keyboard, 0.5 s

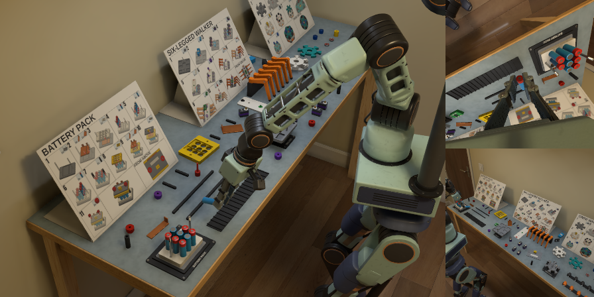R 5 1067 1140, -31 94 13, -64 -11 -76, 17. Base. Camera 1173, 0 61 79, 100 -1 0

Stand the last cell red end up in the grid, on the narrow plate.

> a33 r38 s14 k16 e7 l12 x17
